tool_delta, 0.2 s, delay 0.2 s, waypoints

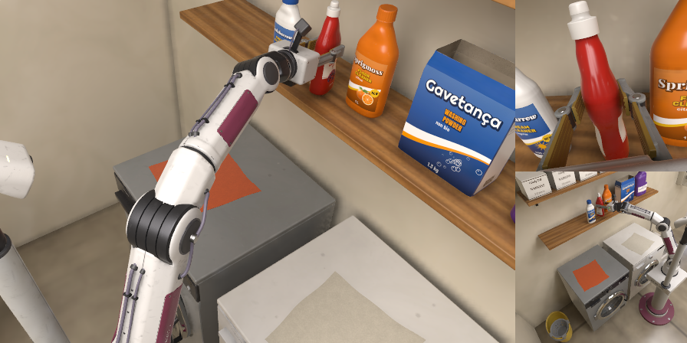R 184 496 948, 62 16 77, 78 0 -62, 49. Camera 1117, 3 69 72, 100 -4 0

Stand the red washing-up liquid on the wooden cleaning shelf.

R490499501499500500490
